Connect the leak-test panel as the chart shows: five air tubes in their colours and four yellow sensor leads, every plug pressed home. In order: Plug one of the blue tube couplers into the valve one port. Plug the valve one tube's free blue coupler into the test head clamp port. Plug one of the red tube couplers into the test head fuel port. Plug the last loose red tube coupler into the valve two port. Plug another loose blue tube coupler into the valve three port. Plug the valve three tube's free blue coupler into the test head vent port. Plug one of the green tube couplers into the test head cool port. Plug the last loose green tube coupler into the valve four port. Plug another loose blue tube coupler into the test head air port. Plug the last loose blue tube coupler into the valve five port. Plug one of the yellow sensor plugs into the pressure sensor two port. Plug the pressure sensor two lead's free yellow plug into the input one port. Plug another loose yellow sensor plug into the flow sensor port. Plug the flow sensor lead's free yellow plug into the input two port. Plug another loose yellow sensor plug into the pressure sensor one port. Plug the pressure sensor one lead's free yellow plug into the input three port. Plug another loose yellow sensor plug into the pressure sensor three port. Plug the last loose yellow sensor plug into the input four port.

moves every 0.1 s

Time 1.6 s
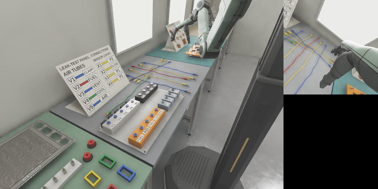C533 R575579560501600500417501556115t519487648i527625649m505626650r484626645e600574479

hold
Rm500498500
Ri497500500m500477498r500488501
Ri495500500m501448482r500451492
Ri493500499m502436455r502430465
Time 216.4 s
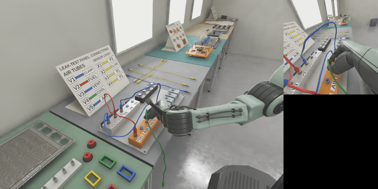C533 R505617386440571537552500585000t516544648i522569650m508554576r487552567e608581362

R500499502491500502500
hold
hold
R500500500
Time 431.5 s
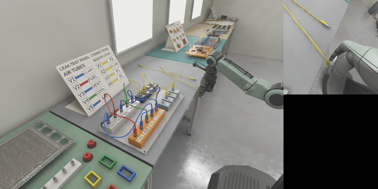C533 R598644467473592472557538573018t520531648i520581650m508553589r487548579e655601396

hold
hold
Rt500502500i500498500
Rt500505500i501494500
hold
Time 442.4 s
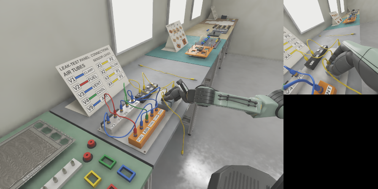C533 R530621426429563530540501592000t520541648i522567650m508554576r487552568e645600380

hold
hold
hold
hold
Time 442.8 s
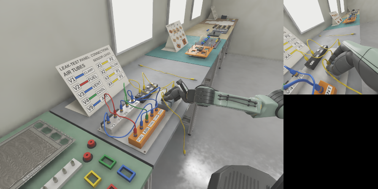C533 R530621425429563530540501592000t519541648i523566650m508554576r487552568e645600380

hold
hold
hold
hold
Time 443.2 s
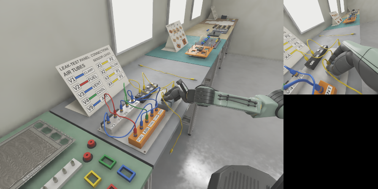C533 R530621425429563530540501592000t519541648i523566650m508554576r487552568e645600380

hold
hold
R500503500
R500506500
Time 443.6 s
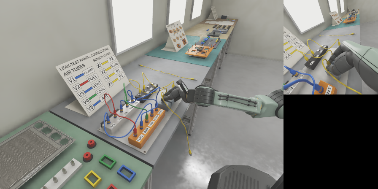C533 R530621425429563530540501592000t519541648i523566650m508554576r487552568e645600380

R500509500
R500511501
R500511501500500499500
hold
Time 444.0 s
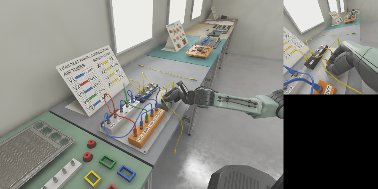C533 R530622426428562531540501592000t520541648i523566650m508554576r487552568e646600380

hold
R499504500
R499501500
R500499500
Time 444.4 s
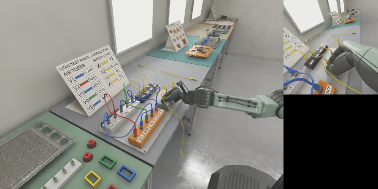C533 R530622425429563531540501591000t520541648i523566650m508554576r487552568e646600380

R500497500
R500497500
hold
hold
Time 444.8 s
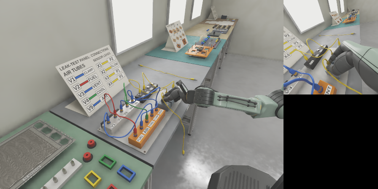C533 R530622425429563530540501591000t519541648i522566650m508554576r487552568e645600380

hold
hold
hold
hold
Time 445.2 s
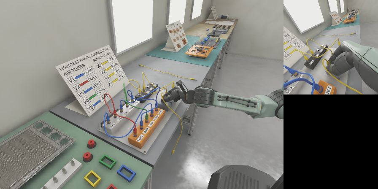C533 R530622425429563531540501591000t518541648i522566650m508554576r487552568e645600380

hold
hold
hold
hold
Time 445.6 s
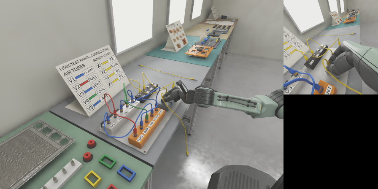C533 R530622425429563531540501591000t518541648i522566650m508554576r487552568e645600380

hold
hold
hold
hold
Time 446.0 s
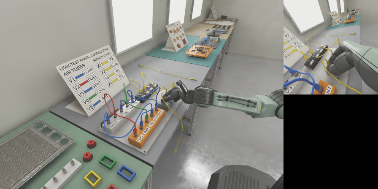C533 R529622425429563531540501591000t518541648i522566650m508554576r487552568e645600380

hold
hold
hold
hold
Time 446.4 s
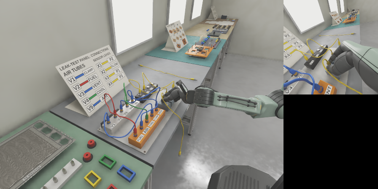C533 R529622425429563531540501591000t518541648i522566650m508554576r487552568e645600380

hold
hold
hold
hold
